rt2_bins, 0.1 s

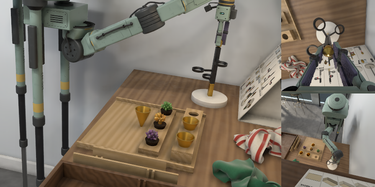R 810 111 279, 1 0 -100, 24 97 1, 26. Base. Camera 771 -1388 619, -17 91 -39, 97 22 9

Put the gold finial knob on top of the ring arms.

0 128 128 128 128 129 169 213 128 128 128
